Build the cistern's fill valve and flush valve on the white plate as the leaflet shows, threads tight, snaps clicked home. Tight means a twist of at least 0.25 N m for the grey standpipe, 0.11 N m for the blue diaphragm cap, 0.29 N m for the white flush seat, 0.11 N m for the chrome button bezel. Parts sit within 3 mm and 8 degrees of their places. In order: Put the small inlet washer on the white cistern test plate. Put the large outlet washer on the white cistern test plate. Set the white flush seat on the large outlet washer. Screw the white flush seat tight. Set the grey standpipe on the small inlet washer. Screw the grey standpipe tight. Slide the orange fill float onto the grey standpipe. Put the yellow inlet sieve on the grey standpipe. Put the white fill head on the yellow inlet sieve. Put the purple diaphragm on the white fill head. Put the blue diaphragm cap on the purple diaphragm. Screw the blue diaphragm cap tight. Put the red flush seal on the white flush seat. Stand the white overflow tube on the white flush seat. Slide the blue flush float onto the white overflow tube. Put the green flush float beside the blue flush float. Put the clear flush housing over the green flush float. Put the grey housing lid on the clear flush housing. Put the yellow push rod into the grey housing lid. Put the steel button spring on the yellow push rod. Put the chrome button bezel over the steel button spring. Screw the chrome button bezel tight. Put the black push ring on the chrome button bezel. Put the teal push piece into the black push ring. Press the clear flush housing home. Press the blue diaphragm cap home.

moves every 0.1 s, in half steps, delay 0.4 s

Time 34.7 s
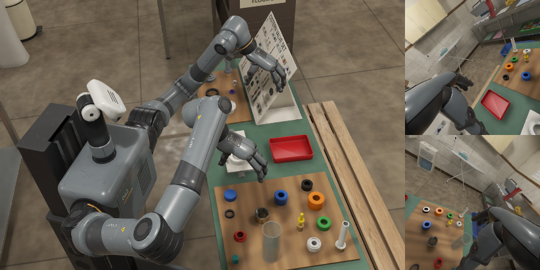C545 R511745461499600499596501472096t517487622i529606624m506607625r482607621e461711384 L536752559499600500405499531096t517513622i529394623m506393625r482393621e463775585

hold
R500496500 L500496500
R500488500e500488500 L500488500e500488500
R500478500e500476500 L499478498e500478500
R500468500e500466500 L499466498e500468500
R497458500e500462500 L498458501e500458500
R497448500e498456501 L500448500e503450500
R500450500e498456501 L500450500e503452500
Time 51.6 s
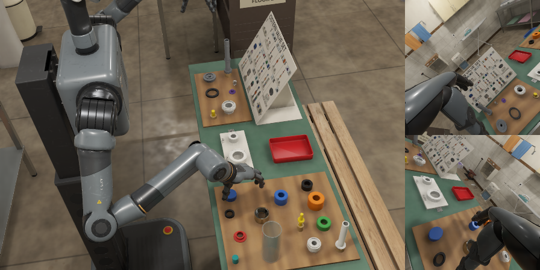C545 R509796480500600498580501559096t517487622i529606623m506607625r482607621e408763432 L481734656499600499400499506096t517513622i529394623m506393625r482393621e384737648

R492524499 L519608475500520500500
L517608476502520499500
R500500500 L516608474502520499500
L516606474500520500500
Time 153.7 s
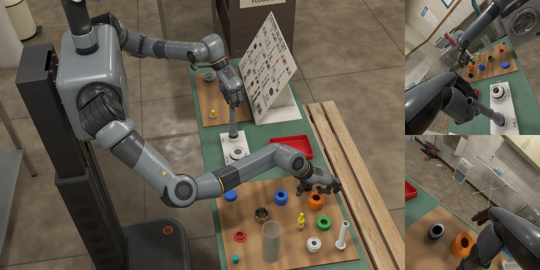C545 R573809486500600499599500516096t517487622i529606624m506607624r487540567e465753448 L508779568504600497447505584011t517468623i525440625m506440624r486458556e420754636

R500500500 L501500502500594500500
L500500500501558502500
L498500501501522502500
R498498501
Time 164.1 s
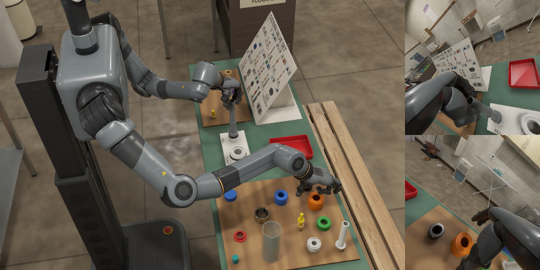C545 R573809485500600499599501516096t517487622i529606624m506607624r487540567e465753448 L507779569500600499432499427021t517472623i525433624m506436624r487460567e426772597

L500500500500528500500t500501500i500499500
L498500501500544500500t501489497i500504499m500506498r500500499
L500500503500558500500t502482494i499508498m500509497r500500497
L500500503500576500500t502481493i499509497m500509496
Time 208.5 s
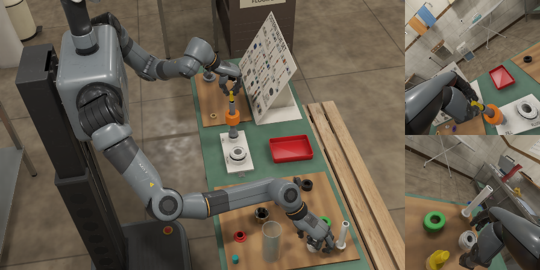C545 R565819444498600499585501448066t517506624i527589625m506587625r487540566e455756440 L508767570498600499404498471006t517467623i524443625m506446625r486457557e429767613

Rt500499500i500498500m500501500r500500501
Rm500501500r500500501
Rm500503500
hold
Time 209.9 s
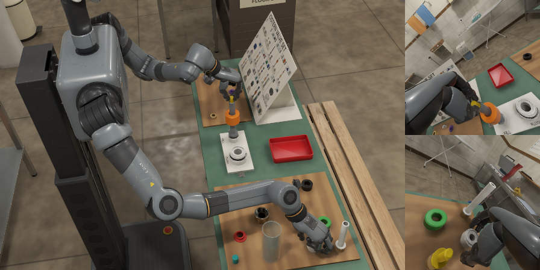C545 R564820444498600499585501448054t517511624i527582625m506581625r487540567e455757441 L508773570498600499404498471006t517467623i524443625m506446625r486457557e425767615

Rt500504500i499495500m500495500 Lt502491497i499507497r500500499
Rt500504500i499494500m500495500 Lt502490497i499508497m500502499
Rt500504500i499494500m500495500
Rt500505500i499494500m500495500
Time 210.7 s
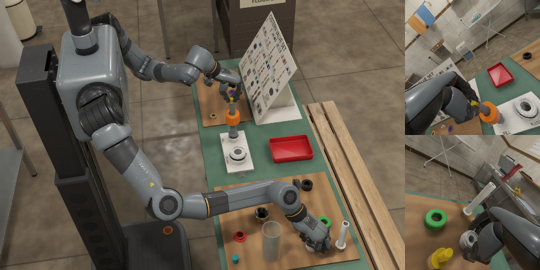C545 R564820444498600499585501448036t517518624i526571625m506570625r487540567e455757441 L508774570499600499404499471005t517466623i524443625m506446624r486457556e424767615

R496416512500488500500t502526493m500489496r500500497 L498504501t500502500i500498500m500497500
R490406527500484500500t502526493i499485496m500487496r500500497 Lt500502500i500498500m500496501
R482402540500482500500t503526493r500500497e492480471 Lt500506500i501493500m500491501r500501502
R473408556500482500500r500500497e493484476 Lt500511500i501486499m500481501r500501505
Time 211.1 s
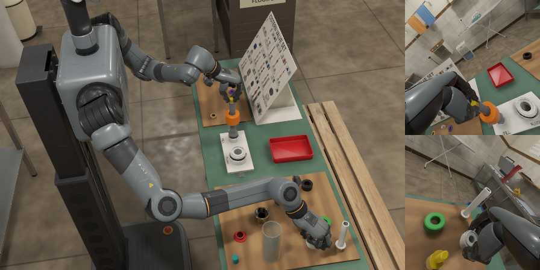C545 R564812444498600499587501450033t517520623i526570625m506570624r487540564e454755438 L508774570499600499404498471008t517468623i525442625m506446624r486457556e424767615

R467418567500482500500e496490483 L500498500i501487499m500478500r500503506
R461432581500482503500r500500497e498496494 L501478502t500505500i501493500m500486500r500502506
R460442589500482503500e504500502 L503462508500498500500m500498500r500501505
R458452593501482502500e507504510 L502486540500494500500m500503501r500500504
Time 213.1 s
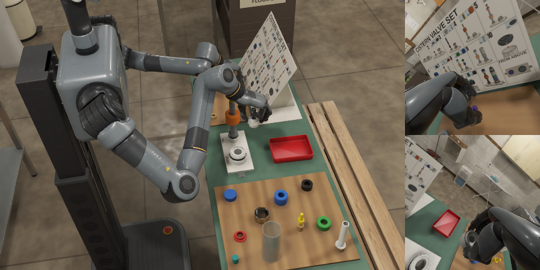C545 R524764533500600498599500511032t516521623i526570625m506569624r486543556e465756455 L509808632499600499417498445034t517479623i526428625m506428624r487460567e399763629

R457490591500484500500t504526493
R466504570501486502500
R479518544503490500500
R492514520
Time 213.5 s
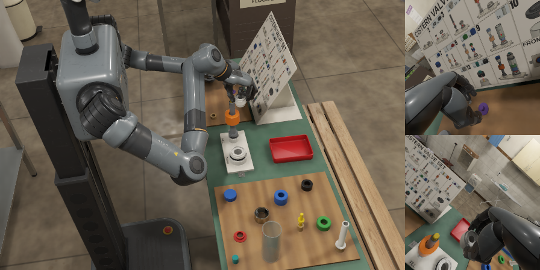C545 R513759557500600498597500525032t516521623i526570625m506569624r486543556e473753474 L510816645500600499420499440034t517479623i526428625m506428624r487460567e399763629

R498506504500498500500
hold
hold
hold
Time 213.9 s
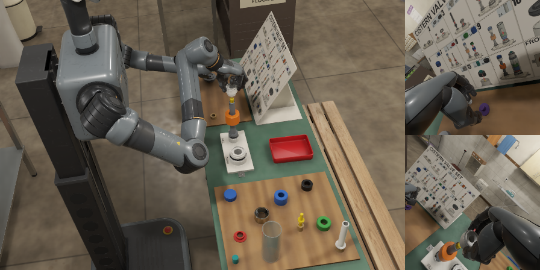C545 R508761568500600498595500532032t517520624i526570625m506569624r486543556e473753480 L509816645500600499420499440034t517479623i526428625m506428624r487460567e399763629

hold
hold
R499498498
hold
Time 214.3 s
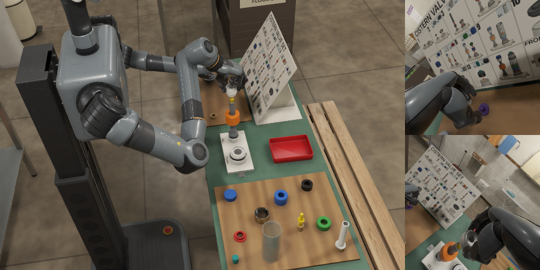C545 R508761568500600498595501533032t517520624i526570625m506569624r486543556e473753481 L510816645500600499420499440034t517479623i526428625m506428624r487460567e399763629

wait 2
Lt500501500i500499500
Lt500508502i501491502m500508496
Lt500520502i502479502m500521480
Lt500529499i503473499m500528460
Lt500526497i502477497m500520460
Lm500508475
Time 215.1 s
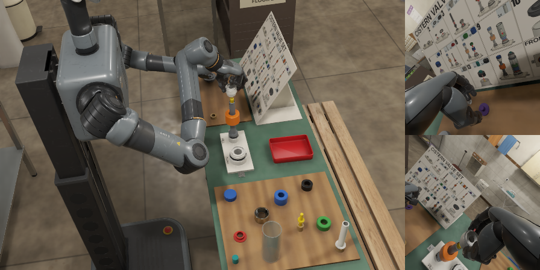C545 R508761568500600498595501532032t517520624i526570625m506569624r486543556e473753481 L510816645500600499420499440036t517480624i526425625m506430624r487460567e399763629

Lm500500488
Lm500499494
hold
hold
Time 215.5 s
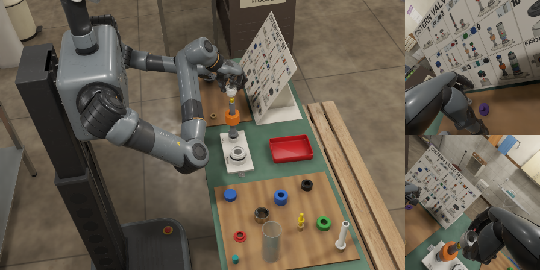C545 R508761568500600498595501532032t517520624i526570625m506569624r486543556e473753481 L510816645500600499420499440064t517508623i529398625m506457583r487460567e399763629

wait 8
R500502500 Lt500497501
R500512500 Lt500488502i499506501
R500522500 Lt500484500i499511501
R500522500 Lt500485497i499511501
R500518500503500500500 Lt500489492i499512496
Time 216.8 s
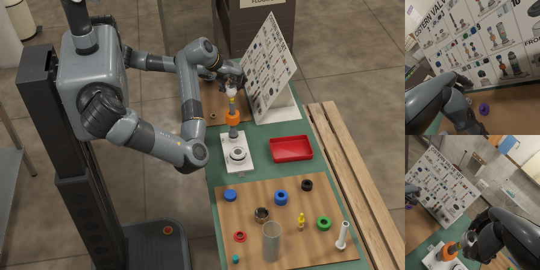C545 R508761568500600498595501532032t517520624i526570625m506569624r486543556e473753481 L510816645500600499420499440070t517513622i529395624m506456575r487460567e399763629

R499516498 Lt500488486i499511491
R500514500500500500500 Lt500489487i499512486
R500508500 Lt500490491i499511487
L500502500t500490497i499511493
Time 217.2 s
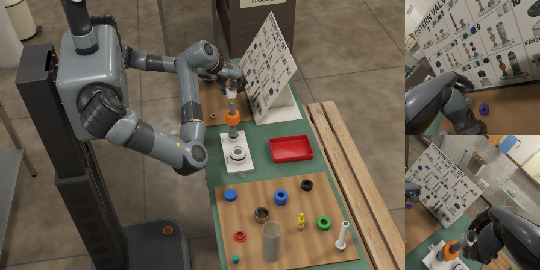C545 R508764568500600498595501533032t517520624i526570625m506569624r486543556e472754480 L510816645500600499420499440050t517497623i528405625m506456575r487460567e399763629

L500516500t500495499i499510497
L497532500t500496500i499506499
L497538500i499505500
L497538500t500499500i499504500
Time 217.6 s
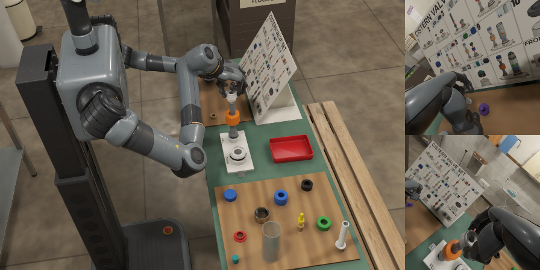C545 R508767568500600498595501533032t517520624i526570625m506569624r486543556e471755479 L510816645500600499420499440028t517483608i527421612m506456575r487460567e399763629

L500530500t500499500
L500520500t500497500
L499510498t500500499i500501500
R500500500 Lt501498499i500503499m500500498r500500498
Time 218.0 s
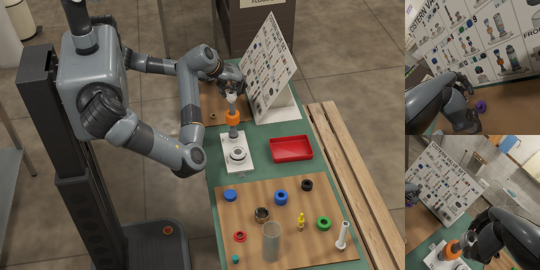C545 R508767568500600498595501533032t517520624i526570625m506569624r486543556e471755479 L509822645500600499420499440017t517477608i526431609m506456575r487460567e399764628

Lt500501500i500500499m500501500r500499500
Lt500498500i500502499m500500499r500500499
R500502500 Lt500498501i500502501m500500501r500500501
R502512499 Lt500496500i500504501
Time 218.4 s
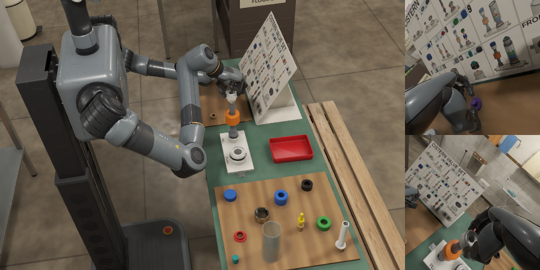C545 R508767568500600498595501533032t517520624i526570625m506569624r486543556e471755479 L509827645500600499420499440014t517475607i526434609m506456575r487460567e400765626

R502522499 Lt500496500i500504500
R500524500 Lt500496500i500505500
R500522500 Lt500497500i500505500
R499522498 Lt500497500i500505500
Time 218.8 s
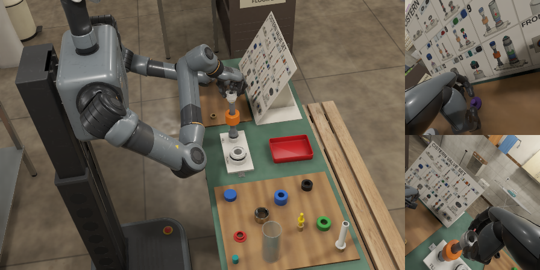C545 R508768569500600498595500533032t517520624i526570625m506569624r486543556e471755479 L509827645500600499420499440010t518474608i525437609m506456574r487460566e400765626

R497524500e499502491 Lt500497500i500505500
R498526501 Lt500497500i500505500
R500530500 Lt500500499i500501499
R498526501 L500502503t501498498i500502497m500500498r500500498
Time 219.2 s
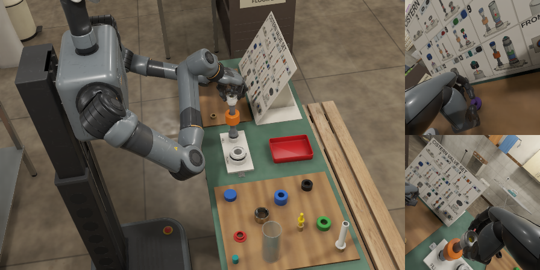C545 R508772568500600499595500532032t517520624i526570625m506569624r486543556e470756477 L509826645500600499420499440003t518469608i525443609m506456575r487460567e400765626

Lt501495497i500504496m500500497r500500497
L502502503
Lt501494498i500506498m500500497r500500497
Lm500500497r500500497
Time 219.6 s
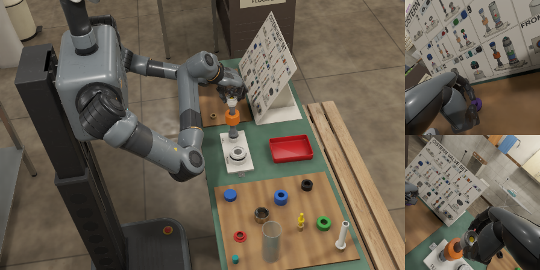C545 R508773568501600499595499532032t517521623i526570624m506569624r486543556e470756476 L509826645500600499420499440001t517469607i525445609m506456574r487460567e400765626

Lm500500497
Lt501494498m500500497r500500497
Lm500500497
hold
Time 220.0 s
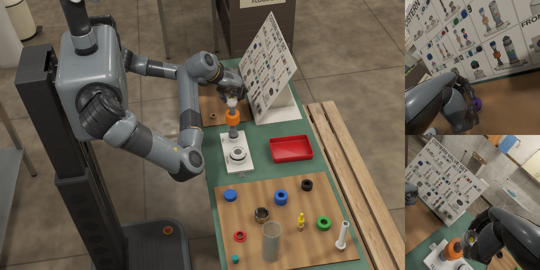C545 R508773568501600499595499532032t517521623i526570624m506569624r486543556e470756476 L509826645500600499420499440000t517468607i525446609m506456570r487460563e400765627

L504502502m500500497r500499497
hold
hold
Lm500499498r500499499
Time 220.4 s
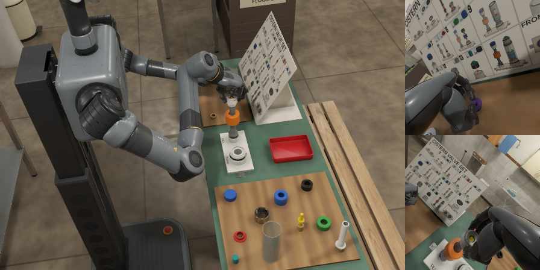C545 R508773568501600499595499532032t517521623i526570624m506569624r486543556e470756476 L509826645500600499420499440000t517468607i525446609m506456567r487460560e400765627

hold
R498518501 L503504500
R498510501
R498502501 L503502500
R498496501
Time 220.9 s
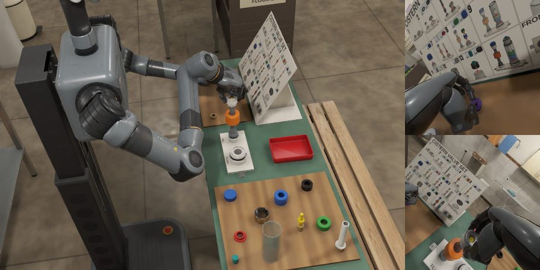C545 R508773568501600499595499532032t517521623i526570624m506569624r486543556e470756476 L509826645500600499420499440001t517468607i525446609m506455564r487458557e400765627

R498492501
hold
hold
Rt502520496i499489498m500491497
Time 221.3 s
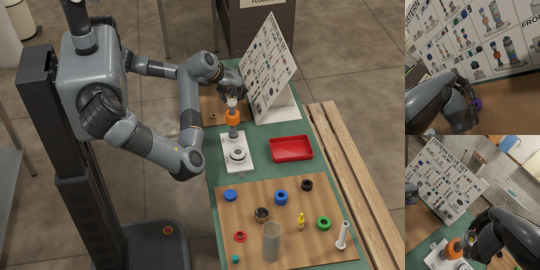C545 R508773568500600499595500532032t517521623i526570625m506569624r486543556e470756477 L509826645500600499420499440001t517468607i525446609m506455563r487458557e400765626

Rt500507499i500496499m500497499
Rt500499500i500501500m500501500
Rt500499500i500501500m500501500
Rt500498500i500501500m500501500
Rt500498500i500502500m500502500
Rt500495500i501505500m500506500r500499502
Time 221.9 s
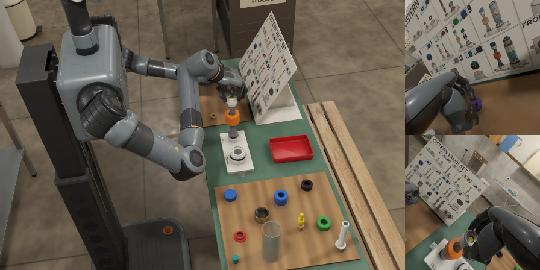C545 R508773568500600498595501532034t517520624i526571625m506570625r486543556e470756477 L509826645500600499420499440001t517468607i525446609m506455563r487458557e400765627

Rt500491500i501511500m500513499r500499505
Rt500490500i501512500m500514500r500499505
Rt500493500m500509500r500499505
Rm500503500r500499505
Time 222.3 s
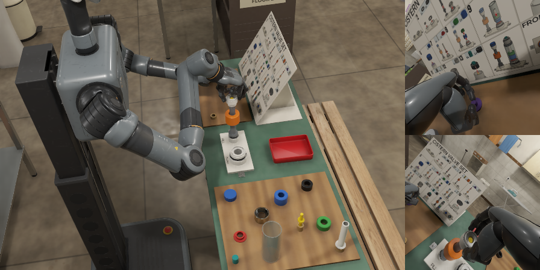C545 R508772568500600499595500533041t517517624i526574625m506574625r486543556e470756477 L509826645500600499420499440001t517468607i525446609m506455563r487458557e400765627

Rr500499505
R500498500r500499504
R500480500
R500462497500502500500 L500500500
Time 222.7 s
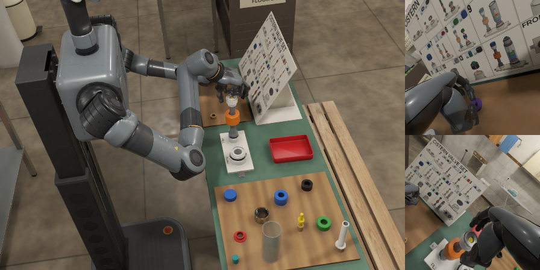C545 R508772568500600498595500533062t516508624i527586625m506587625r487541562e470756477 L509826645500600499420499440001t517468607i525446609m506455563r487458557e400765627

R499460478500508500500 L500494500
R497472453500516500500 L500484500
R494504429500520500500 L499474498
R492538415500522500500e470524433 L499466496500504500500
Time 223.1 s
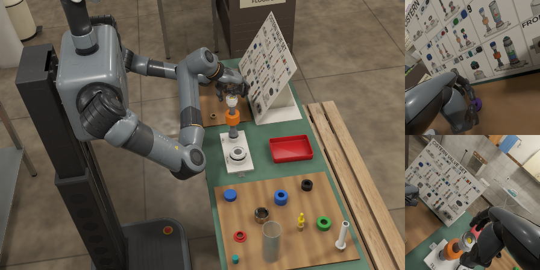C545 R508769568500600498595500532062t516507624i527586625m506586625r487540567e470756478 L509826645500600499420499440001t517468607i525446609m506455563r487458557e400765627

R493558410500524500500e460524423 L500450490500508500500
R494562414498524501500 L500430483500514500500
R493566420498522501500 L499414464500518500500e492474530
R492568423500522500500 L499408447498522501500
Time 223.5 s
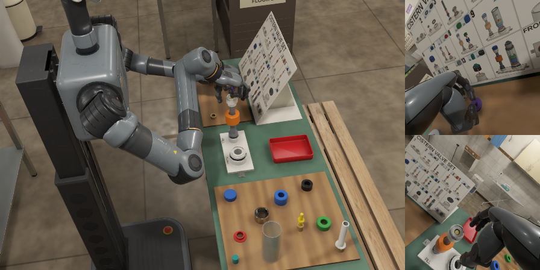C545 R507768555500600499598500519063t516507624i527586625m506586625r487540567e467759469 L509822645500600499419499441001t517468607i525446609m506455563r487458557e399764628

R491566421500524500500 L498414431498522501500
R489564418498524501500 L496422422500522500500
R489564415498524501500e444500437 L498432413501524502500
R491566414500524500500e445494439 L499438408500524503500
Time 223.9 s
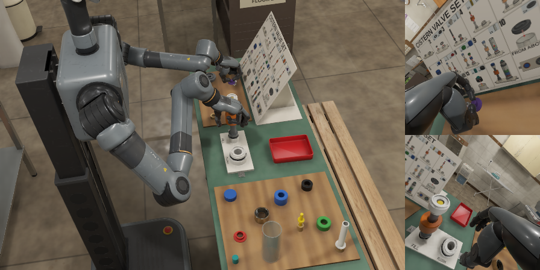C545 R505782537500600499600500502063t516507624i527586625m506586625r487540567e456763454 L509805637500600499412499452001t517468607i525446609m506455563r487458557e397759633

R493566417500524500500e445492443 L499440405498522501500
R494566421500522500500e448490454 L498442403498522501500
R493564427500520500500e452488460 L500444400500522500500
R493560431500520500500 L502446398500522500500
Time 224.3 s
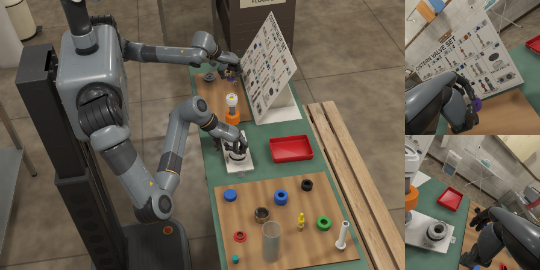C545 R503794521499600499599501486063t516507624i527586625m506586625r487540567e446764444 L509791622499600500406499465001t517468607i525446609m506455563r487458557e398758635

R495548447500516500500 L505444399498524501500
R496532463499510498500 L505444399498524501500t503494498i500506496r500499499
R499516481497506500500 L501448404498522501500
L498458413498520501500
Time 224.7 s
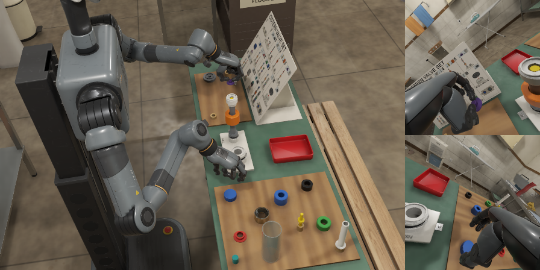C545 R501810503499600500595501468063t516507624i527586625m506586625r487540567e433761432 L509777598499600500401499483001t517468607i525446609m506455563r487458557e409759634

R498500501500500500500 L498480431500516500500
R498500501 L498502452500512500500
L500506476
L500502493
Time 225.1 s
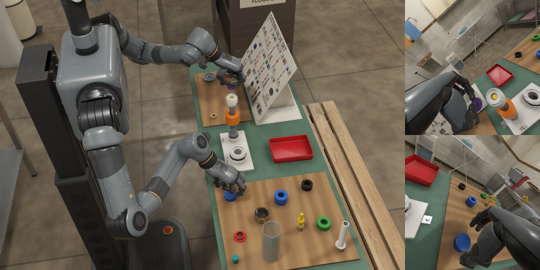C545 R501814498499600499593501464063t516507624i527586625m506586625r487540567e430760430 L509767579499600499400499498001t518468607i525446609m506455563r486457556e420759630

L500500500497502500500
hold
L500500500500500500500
hold
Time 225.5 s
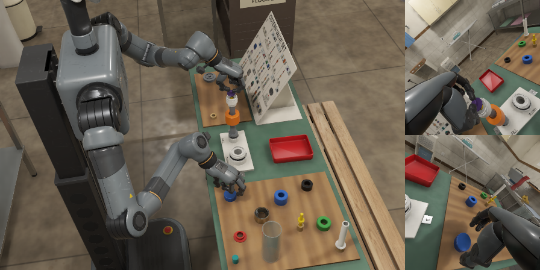C545 R501814498499600499593501464063t516507624i527586625m506586625r487540567e430761430 L509766570499600500400499505001t518468607i525446609m506455563r486457556e426760627

L500500500
hold
hold
hold
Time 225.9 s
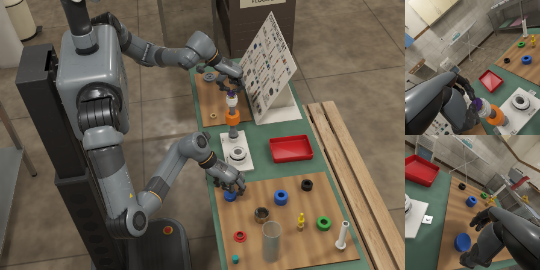C545 R501814498499600499593501464063t516507624i527586625m506586625r487540567e430761430 L509767570499600499400499505001t518468607i525446609m506455563r486457556e426760627

L497498500
hold
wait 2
R503522500 L502512499
R504544499 L502524499500500497500
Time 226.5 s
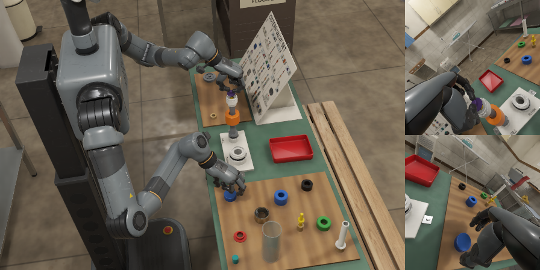C545 R501814498499600499593501464063t516507624i527586625m506586625r487540567e430761430 L509766570499600499400499505001t518468607i525446609m506455563r486457556e426760627

R504546499 L502524499
R500534500e502502503 L501516502
R498518501 L503510500
L504508499t501494498
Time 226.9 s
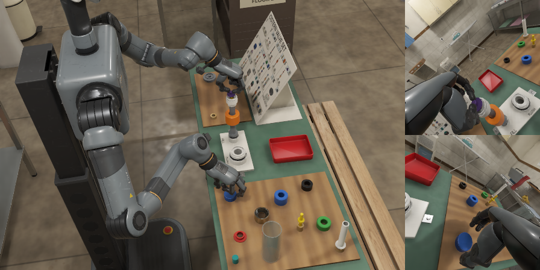C545 R501819498499600499593501464063t516507624i527586625m506586625r487540567e429761431 L509769570499600499400499505001t518468607i525446609m506455563r486457556e425760627

L503506500
L501506504
L498506504
L495506503
